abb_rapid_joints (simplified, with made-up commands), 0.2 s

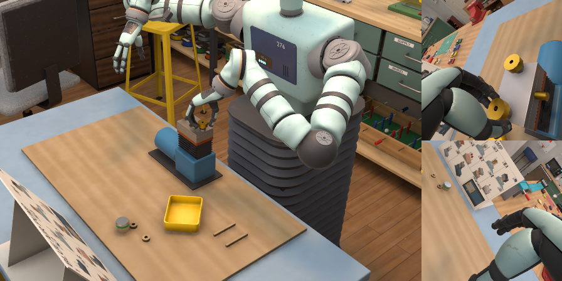R joints 65 72 -24 125 112 -109 78, 460 -208 1102, 0 0 -100, 94 34 0, 81, tips 13 -10 103, 18 89 104, 3 90 105. L joints 68 44 -44 133 93 -112 88, 401 44 1003, -1 1 -100, -79 61 1, 28, tips 13 -19 104, 18 -61 106, 3 -60 105. Torso joints 230. Base. Camera 1161 1010 1767, -53 -65 -55, -78 63 1
T_ROB_R: MoveAbsJ [65.3,71.5,-23.9,124.8,112.3,-109.1,77.8], v10, fine, tool0;
T_ROB_R: g_MoveTo 80.6;
T_ROB_R: Set_thumb [12.7,-10.3,103.3];
T_ROB_R: Set_index [17.8,89.1,104.3];
T_ROB_R: Set_middle [3.4,89.6,105.2];
T_ROB_L: MoveAbsJ [68.1,44.3,-44.1,133.0,93.3,-112.1,88.3], v10, fine, tool0;
T_ROB_L: g_MoveTo 28.5;
T_ROB_L: Set_thumb [13.0,-19.4,104.4];
T_ROB_L: Set_index [18.2,-61.3,105.7];
T_ROB_L: Set_middle [3.2,-59.7,104.6];
Set_torso [230.4];
Set_base [0.0,0.0,0.0];

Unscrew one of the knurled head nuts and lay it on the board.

T_ROB_R: MoveAbsJ [65.4,71.5,-23.9,124.7,112.3,-109.2,77.8], v10, fine, tool0;
T_ROB_R: Set_thumb [12.6,-10.2,103.3];
T_ROB_R: Set_index [17.8,89.0,104.3];
T_ROB_R: Set_middle [3.4,89.4,105.3];
T_ROB_L: MoveAbsJ [60.5,42.1,-34.0,125.9,103.2,-102.9,46.1], v300, fine, tool0;
T_ROB_L: g_MoveTo 35.0;
T_ROB_L: Set_thumb [12.2,-15.6,104.5];
T_ROB_L: Set_index [18.2,-63.3,105.7];
T_ROB_L: Set_middle [3.3,-62.6,104.5];
Set_base [-0.1,-0.1,0.0];
